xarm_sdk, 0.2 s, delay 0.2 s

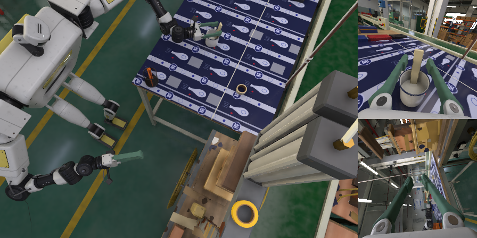R 633 -157 185, 79 61 0, 0 0 -100, 26. L 655 724 120, 74 66 -12, 67 -74 0, 54. Camera 890 -232 1223, -16 29 -95, 89 45 -1
right.set_servo_cartesian([633.3, -157.4, 184.9, -90.0, 0.0, -52.2])
right.set_gripper_position(176)
left.set_servo_cartesian([655.3, 723.5, 119.7, -178.5, -82.9, 40.5])
left.set_gripper_position(373)

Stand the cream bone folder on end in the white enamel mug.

right.set_servo_cartesian([633.2, -157.5, 184.9, -90.0, 0.0, -52.2])
left.set_servo_cartesian([637.5, 707.9, 127.2, -182.0, -83.0, 43.9])
left.set_gripper_position(442)
